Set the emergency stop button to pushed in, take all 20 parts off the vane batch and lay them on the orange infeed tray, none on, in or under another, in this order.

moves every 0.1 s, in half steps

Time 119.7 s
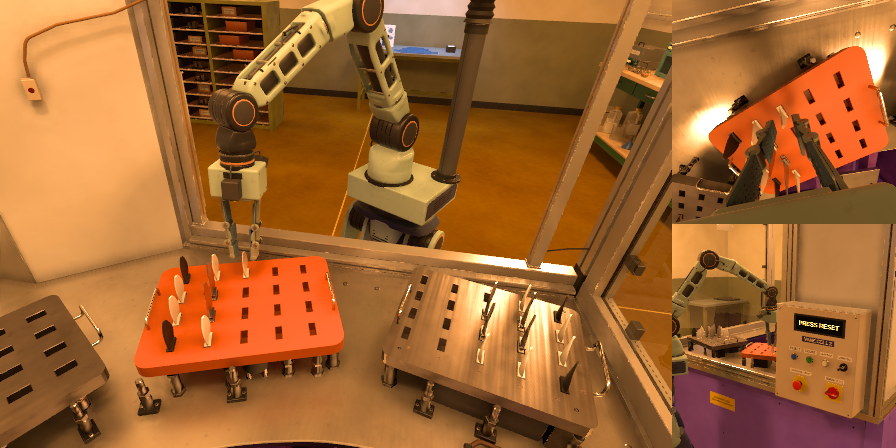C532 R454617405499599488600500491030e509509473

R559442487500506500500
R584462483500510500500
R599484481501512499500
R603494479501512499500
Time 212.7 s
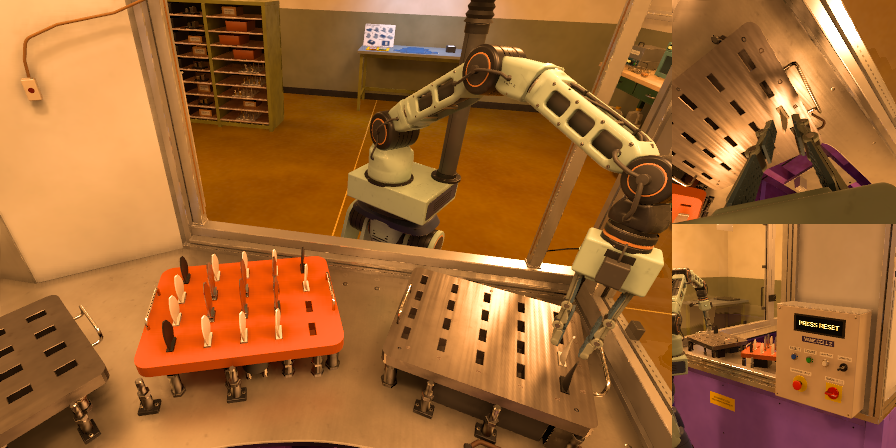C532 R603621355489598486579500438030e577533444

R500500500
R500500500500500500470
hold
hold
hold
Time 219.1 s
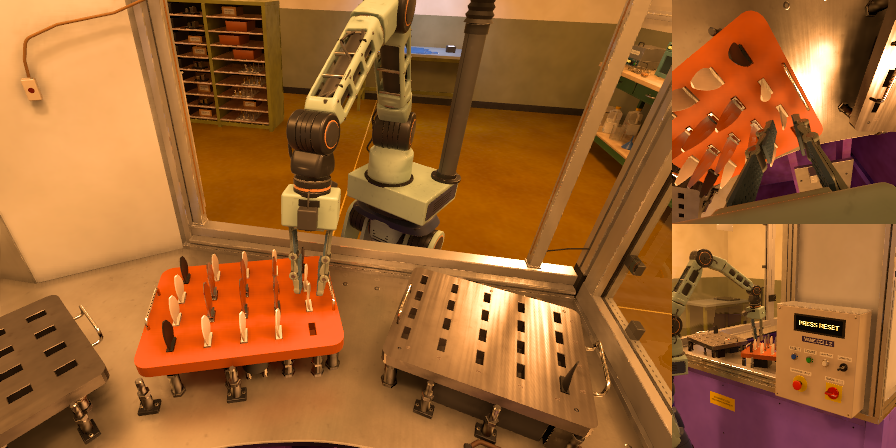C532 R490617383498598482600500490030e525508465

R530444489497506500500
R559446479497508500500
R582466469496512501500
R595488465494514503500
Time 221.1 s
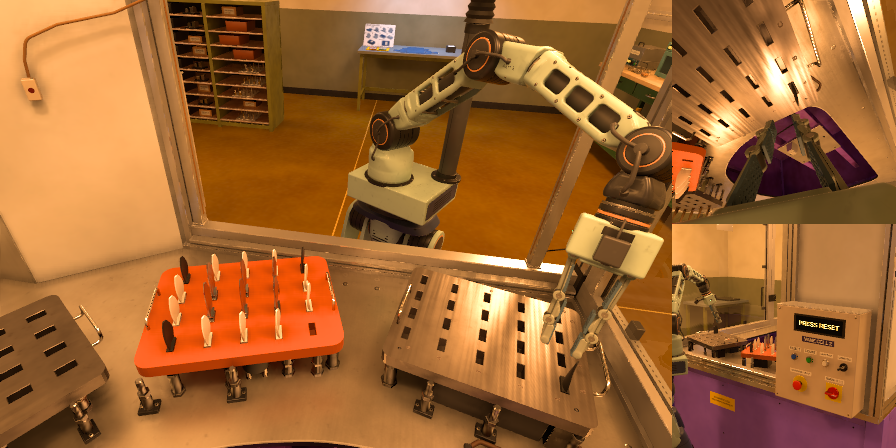C532 R593610345476592469580501440030e577528449

R555520480494508500500
R526520490
R507514496
hold
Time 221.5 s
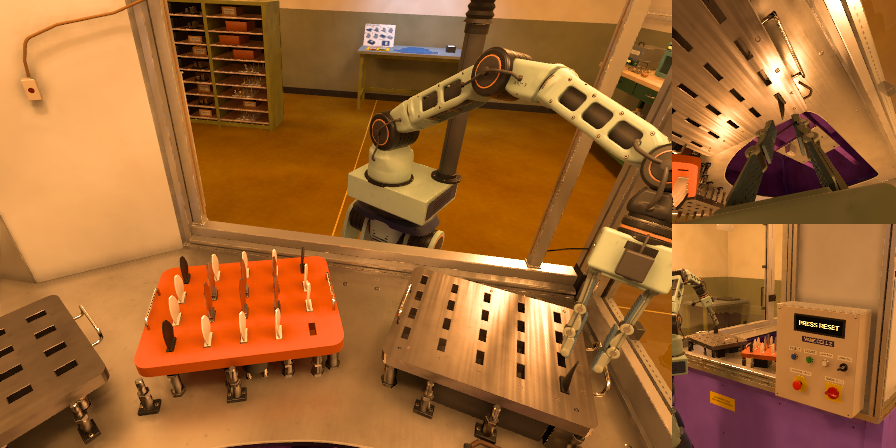C532 R598613343475591468579500438030e582535446

R500500500
hold
R499502499
R499518499
R500534500
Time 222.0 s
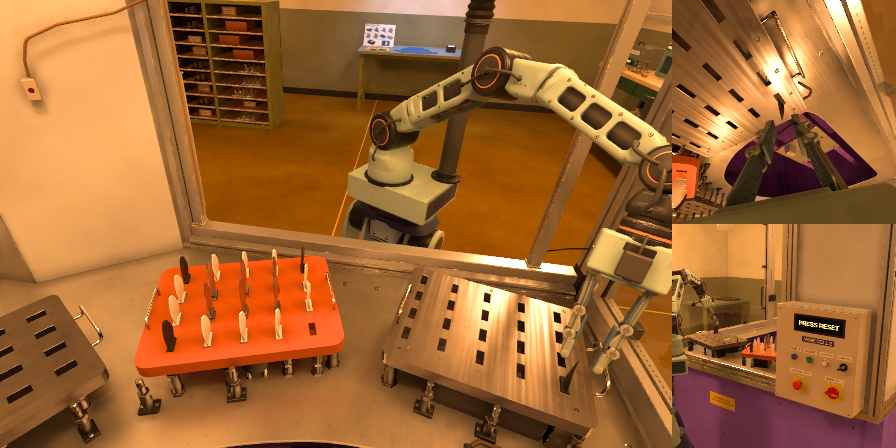C532 R598614343475591468579500439030e582535445

R500538500
R500530500
R500516500
hold
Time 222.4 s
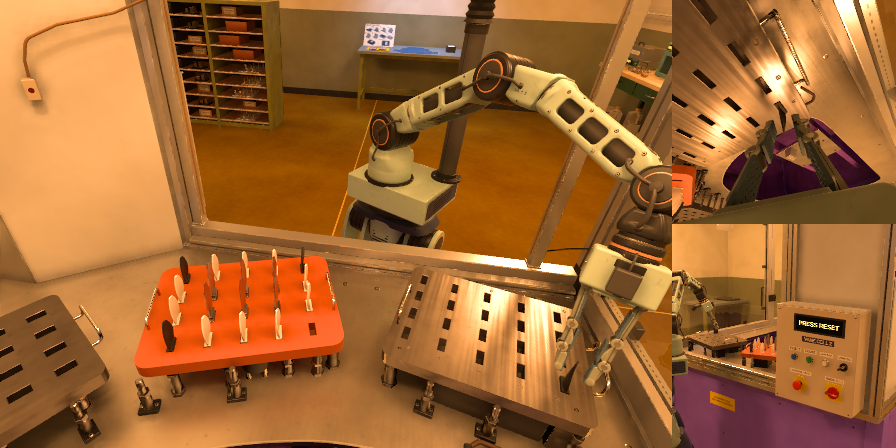C532 R598621343475591468579500438030e583536445

hold
R500498500500500500470
hold
hold
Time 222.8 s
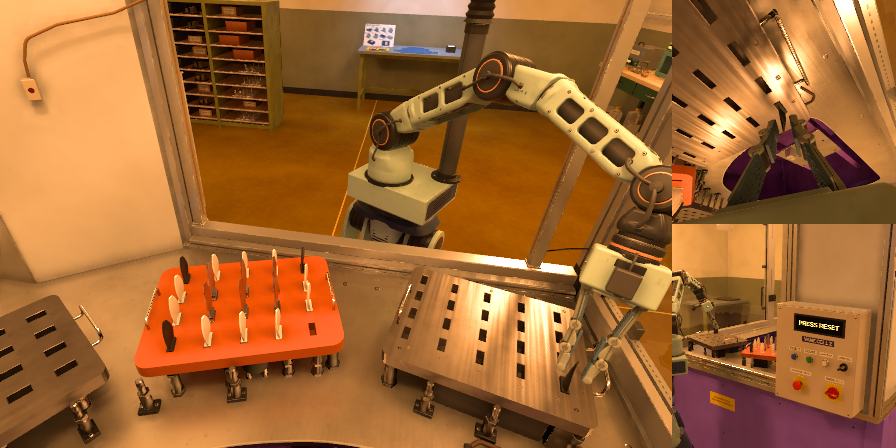C532 R598621343475591468579500438017e583536445

hold
hold
hold
hold
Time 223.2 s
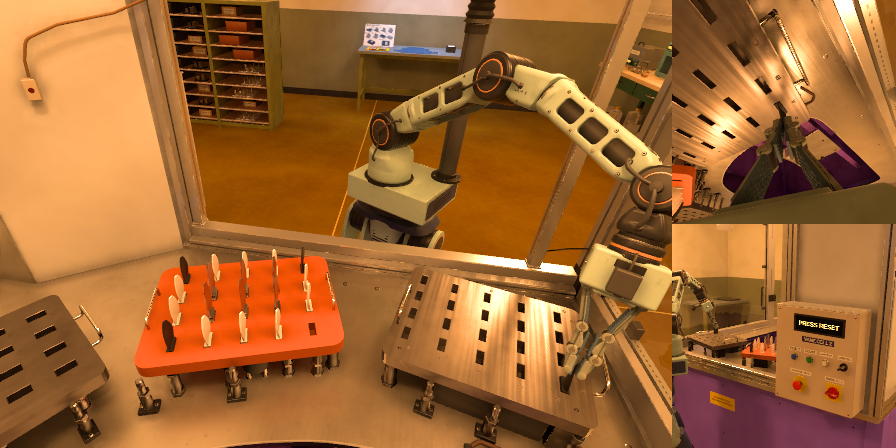C532 R598621343475591468579500438005e583536445

hold
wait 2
R500478500
R499452501
R487424504500498500500
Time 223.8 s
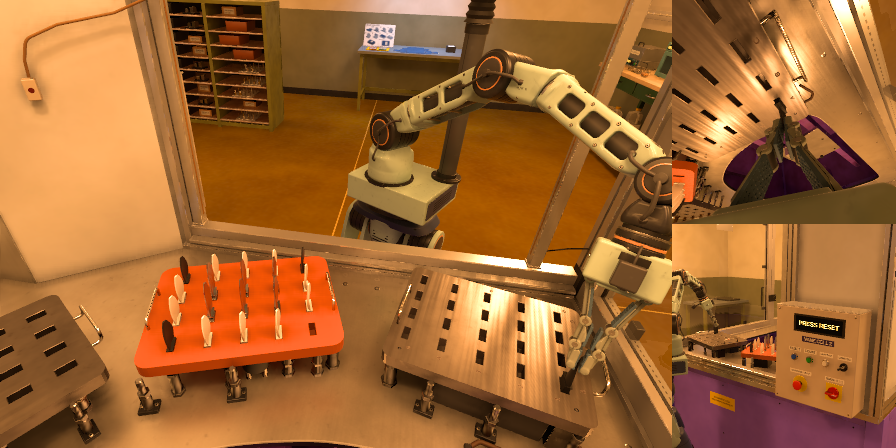C532 R598616343475591468579500439005e582535445

R471416507500496500500
R440436514500492500500
R411468521501486501500
R397490526501484501500
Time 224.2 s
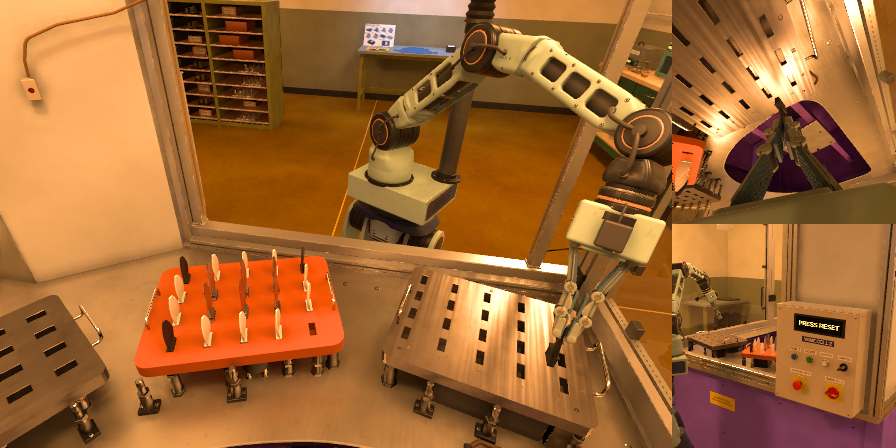C532 R586603346477591466583500444005e574523452

R394498526500484500500
R392500527500484500500
R395500528503484500500
R395502528503484500500
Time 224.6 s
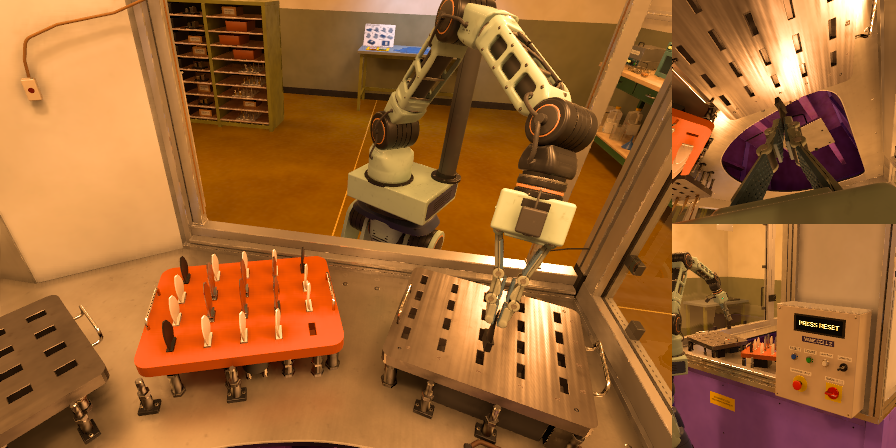C532 R562602352482591463589500455005e560511460

R394502526501484501500
R394500526500484500500
R394500526500484500500
R394500526501484499500
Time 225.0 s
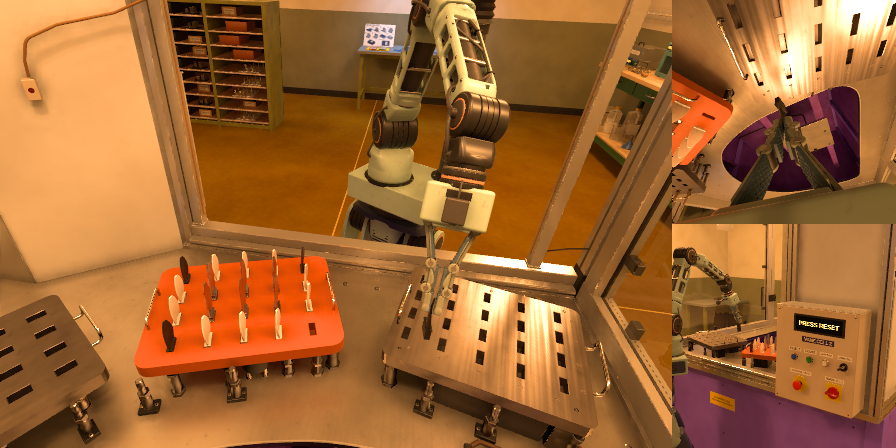C532 R542603357486591461594500465005e548505466

R394500526503484500500
R394502526501482501500
R394502526500482500500
R395504528500484500500
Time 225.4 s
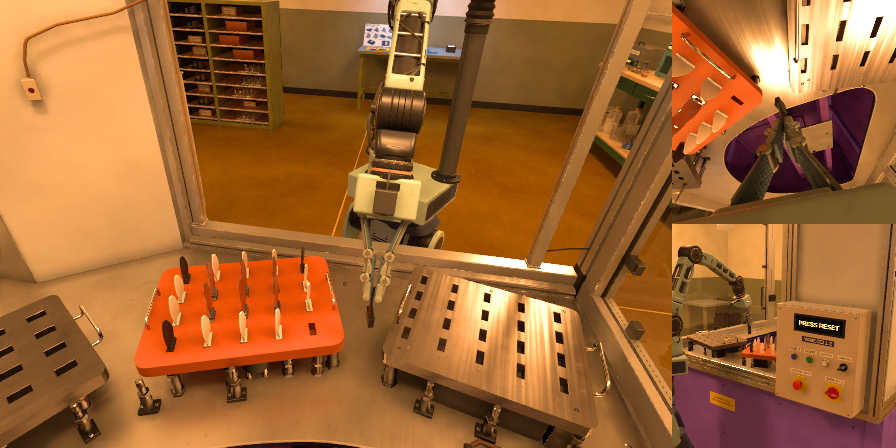C532 R515603363492591460598500479005e536503470

R397510526500484500500
R411526521500486500500
R426542516500488500500
R456542511
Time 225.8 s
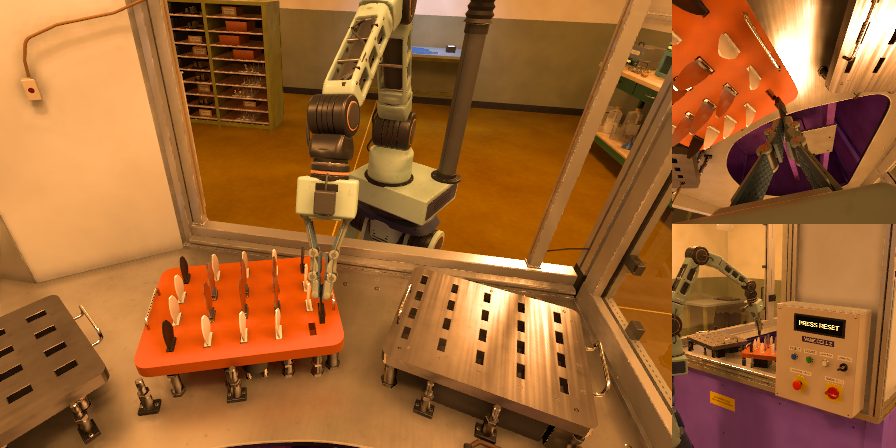C532 R495608368496591459599499490005e526505470

R483532505500498503500
R497516503
hold
R500500500
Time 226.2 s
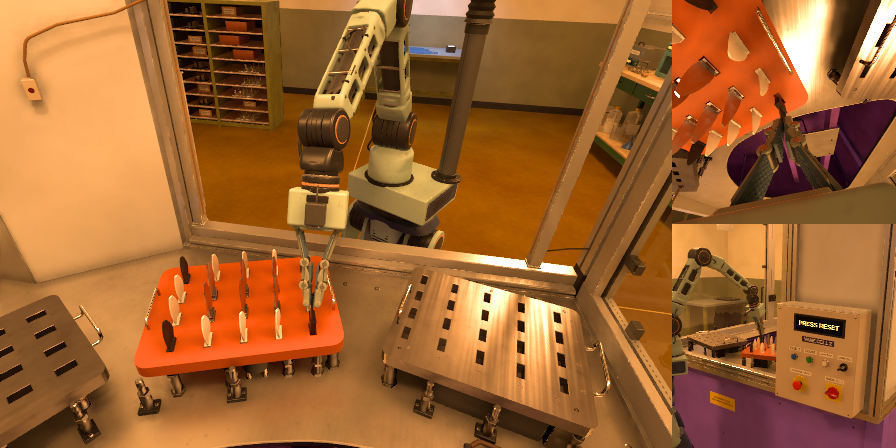C532 R493613369496591459600501491005e524506469

hold
hold
R500502500
R501506501
R501508501
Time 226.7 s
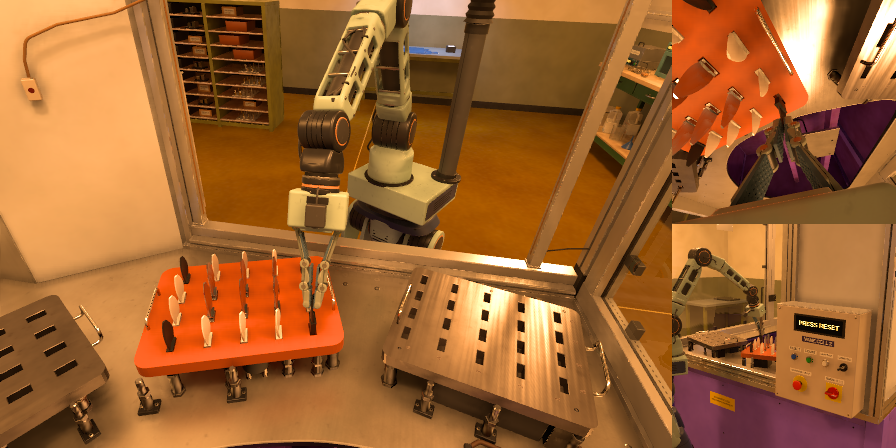C532 R493614369496591459600501491005e524506468

R500510500
R499512501
R500512500
R501510501
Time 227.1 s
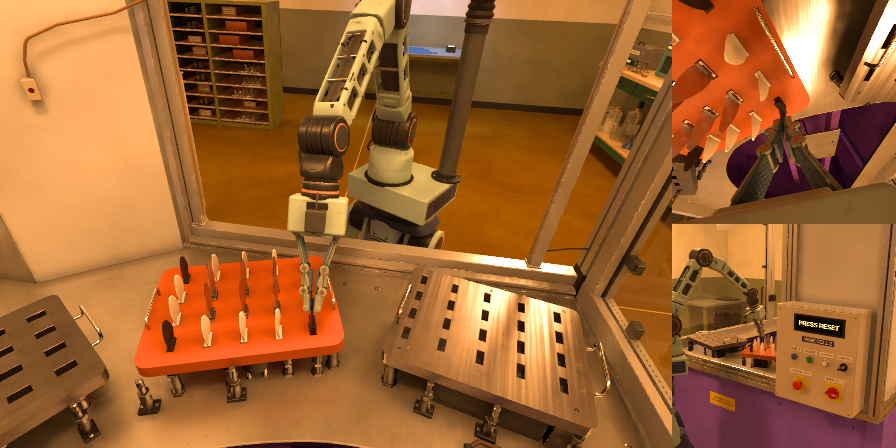C532 R493616369496591459600501491005e524507468

R500510500
R500510500
R500510500
R500510500
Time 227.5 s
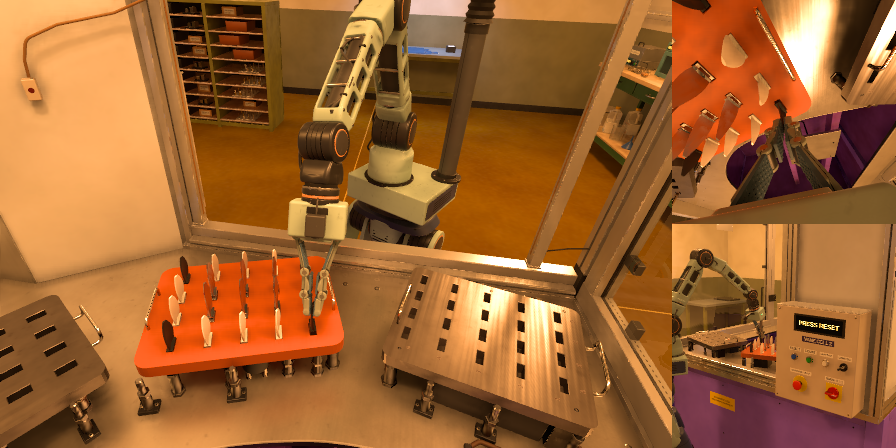C532 R493619369496591459600501491005e523507467

R500510500
R500508500499500499524
hold
hold
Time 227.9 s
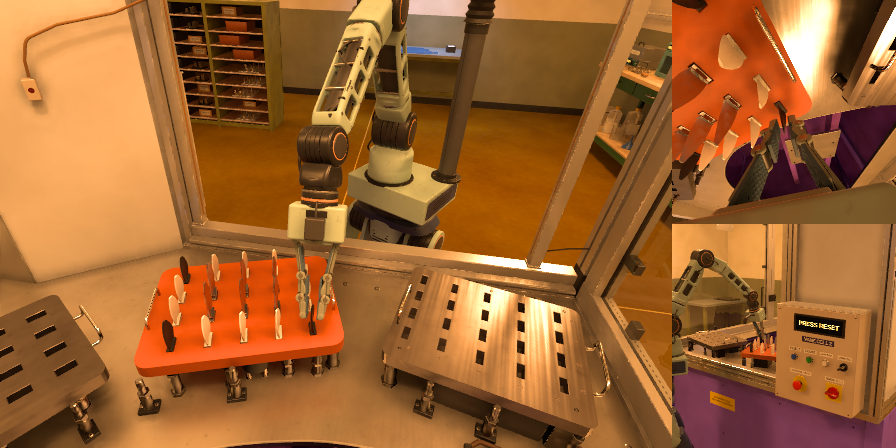C532 R493620369496591459600500491024e522508466

hold
hold
hold
R500480500
R500454500
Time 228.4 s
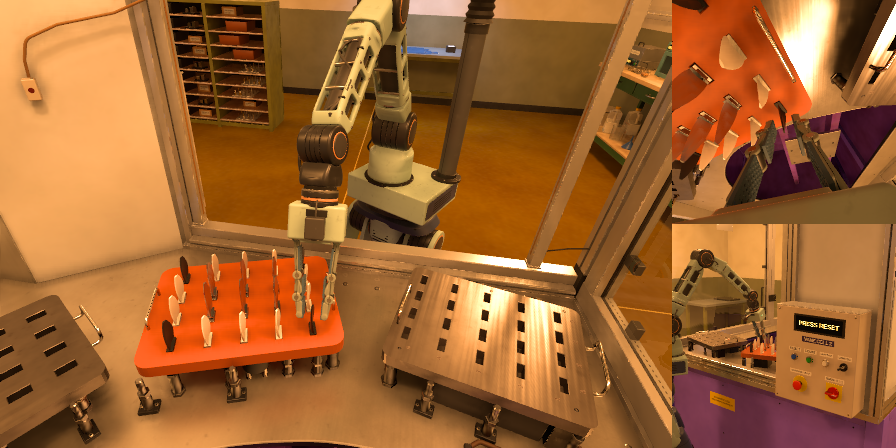C532 R493619369496591459600500491030e523507467

R500426503503500500500
R498410510506500500530
R494414532517500498500
R490430558527500497500
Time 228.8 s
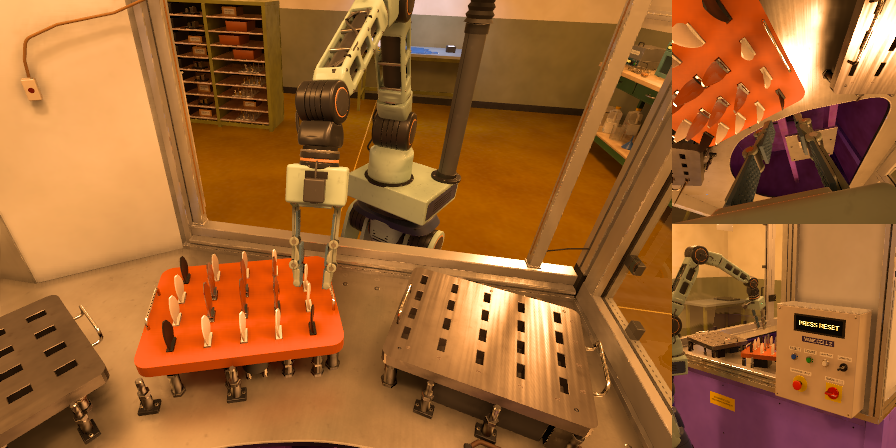C532 R492601372497593464600500491042e526503473

R487446566533500497500
R489458562533500497500
R492472545524500497500
R493486528514500498500
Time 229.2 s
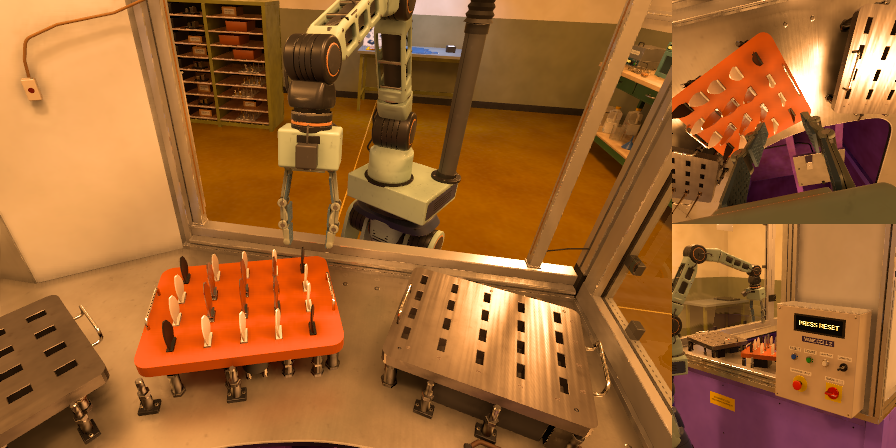C532 R490591385499599485600500491060e527503474

R496494514507500499500
hold
hold
hold
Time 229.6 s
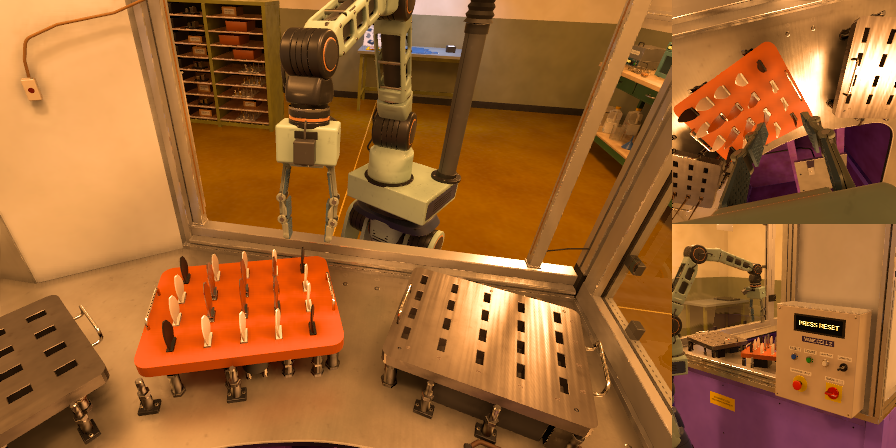C532 R490590387499599488600500491060e526503474

hold
hold
hold
hold
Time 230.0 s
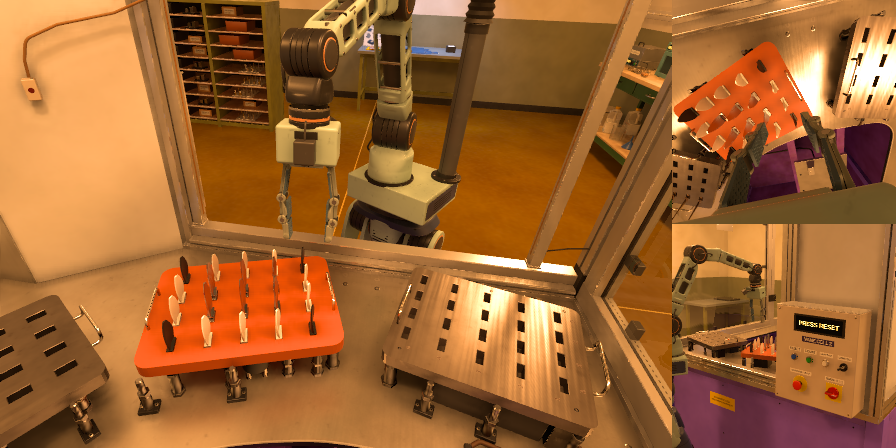C532 R490590387499599488600500491060e526503474

hold
hold
hold
hold
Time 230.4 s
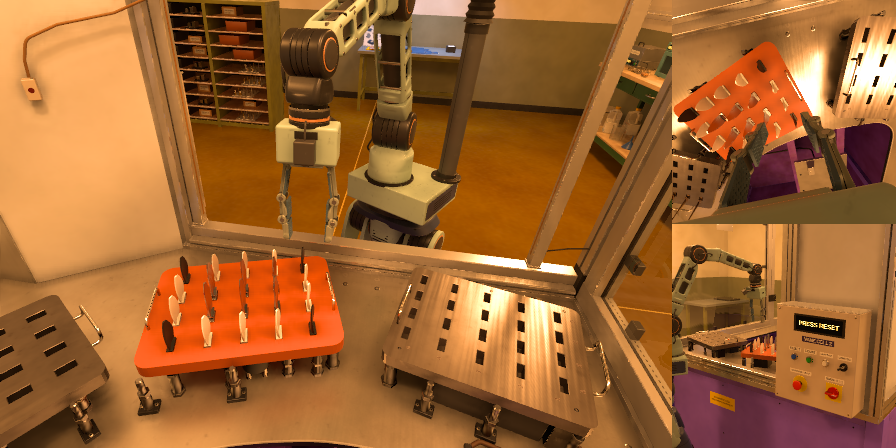C532 R490590387499599488600500491060e526503474

done
